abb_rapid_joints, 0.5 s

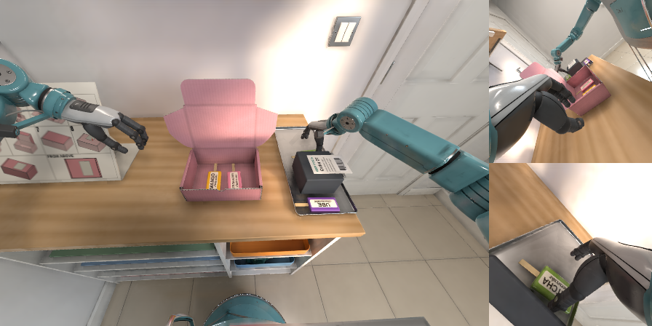R joints 73 48 -63 89 53 -63 33, 628 -278 31, 0 0 -100, 99 12 0, 96, tips 15 -12 123, 22 106 124, 4 106 125. L joints 69 56 -37 84 117 -90 -59, 502 282 162, 2 -25 -97, -7 96 -26, 36, tips 15 -21 124, 21 -72 125, 4 -73 125. Torso joints 259. Base. Camera 167 -3 452, 67 -3 -74, -4 -100 0
T_ROB_R: MoveAbsJ [72.6,47.6,-63.0,88.6,52.8,-63.4,32.9], vmax, fine, tool0;
T_ROB_R: g_MoveTo 96.0;
T_ROB_R: Set_thumb [14.8,-11.8,122.7];
T_ROB_R: Set_index [21.6,105.7,124.3];
T_ROB_R: Set_middle [4.1,106.0,125.2];
T_ROB_L: MoveAbsJ [69.0,55.9,-37.5,84.3,116.6,-89.6,-59.4], vmax, fine, tool0;
T_ROB_L: g_MoveTo 36.3;
T_ROB_L: Set_thumb [15.3,-21.2,124.1];
T_ROB_L: Set_index [21.3,-72.2,125.0];
T_ROB_L: Set_middle [4.3,-72.8,125.3];
Set_torso [258.7];
Set_base [0.0,0.0,0.0];

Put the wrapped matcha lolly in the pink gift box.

T_ROB_R: MoveAbsJ [71.3,47.5,-63.3,88.2,52.2,-61.8,32.5], vmax, fine, tool0;
T_ROB_R: Set_thumb [14.8,-10.0,123.1];
T_ROB_R: Set_index [21.5,105.8,124.4];
T_ROB_R: Set_middle [4.1,106.2,125.2];
T_ROB_L: g_MoveTo 36.4;
T_ROB_L: Set_thumb [15.5,-20.7,124.3];
T_ROB_L: Set_index [21.2,-72.3,125.0];
T_ROB_L: Set_middle [3.9,-73.0,125.7];
